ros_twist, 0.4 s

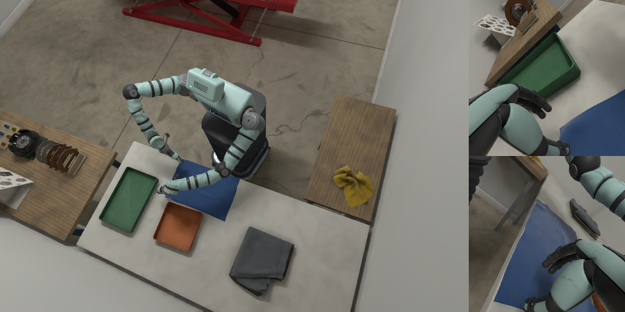R 444 -104 74, -1 6 -100, 10 99 5, 48, tips 13 9 104, 18 70 105, 3 70 105. L 646 -40 72, -1 1 -100, -50 87 1, 47, tips 13 -9 104, 18 -70 105, 3 -69 105. Base. Camera 639 628 1580, -24 -28 -93, -55 83 -10

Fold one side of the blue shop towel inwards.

right_twist: {linear: {x: -0.002, y: 0.002, z: -0.017}, angular: {x: 0.00, y: -0.02, z: 0.00}}
right_gripper: {position: 0.048}
right_thumb: {thumb_x: 0.000, thumb_y: 0.000, thumb_z: 0.000}
right_index: {index_x: 0.000, index_y: 0.000, index_z: 0.000}
right_middle: {middle_x: 0.000, middle_y: 0.000, middle_z: 0.000}
left_twist: {linear: {x: -0.001, y: 0.002, z: -0.012}, angular: {x: 0.00, y: -0.02, z: 0.00}}
left_gripper: {position: 0.048}
left_thumb: {thumb_x: 0.000, thumb_y: 0.000, thumb_z: 0.000}
left_index: {index_x: 0.000, index_y: 0.000, index_z: 0.000}
left_middle: {middle_x: 0.000, middle_y: 0.000, middle_z: 0.000}
cmd_vel: {linear: {x: 0.000, y: 0.000}, angular: {z: 0.000}}
